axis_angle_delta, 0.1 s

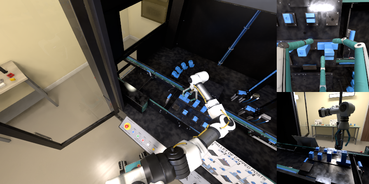R 454 -694 309, 1 -1 -100, 100 1 1, 68, tips 0 -41 199, 35 20 200, -35 20 199. Base. Camera 43 -38 1276, 54 -18 -83, -33 -94 -1

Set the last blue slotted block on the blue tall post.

position: -5.4 3.1 -3.3; rotation: 0.97 0.25 0.00 0.8; gripper: 6.8; thumb: 0.0 0.0 0.0; index: 0.0 0.0 0.0; middle: 0.0 0.0 0.1
base: 0.0 0.0 0.0
